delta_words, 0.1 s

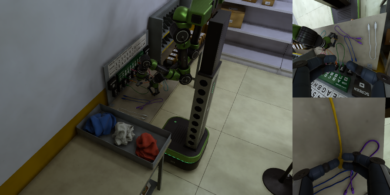R 73 1464 1675, -6 99 -11, 74 -3 -67, 4, tips 0 -12 127, 12 10 129, -12 9 130. L -13 1176 1496, 13 88 46, -63 43 -64, 22, tips 0 20 129, 12 -19 131, -12 -19 130. Base. Camera 1490, 1 67 74, 100 -1 0

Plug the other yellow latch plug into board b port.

R right 1 up 56 close 4t500506497i500495497m500495497 L right 0 close 1t500500500i500500500m500500500 B500500500
